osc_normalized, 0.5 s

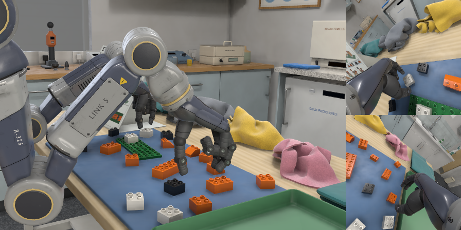R 431 -279 98, 0 0 -100, 99 -14 0, 52, tips 15 13 124, 24 80 125, 6 80 125, -10 40 66, -21 40 60. L 567 217 56, 0 0 -100, -85 -53 0, 28, tips 15 -17 125, 15 -76 125, 6 -44 74, -10 -40 66, -21 -39 60. Base. Camera 44 -829 338, 50 84 -22, 86 -51 2

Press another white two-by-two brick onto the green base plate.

[0.000, 0.000, 0.000, 0.000, 0.000, 0.000, -0.09, 0.000, 0.000, 0.000, 0.000, 0.000, 0.000, 0.000, 0.000, 0.000, 0.000, 0.000, 0.000, 0.000, 0.000, 0.000, 0.037, 0.025, -0.013, 0.006, -0.005, 0.084, 0.43, 0.000, 0.018, -0.001, 0.000, -0.014, 0.003, 0.000, 0.000, 0.000, 0.001, -0.001, 0.003, 0.000, 0.000, 0.000, 0.000, 0.000, 0.000]
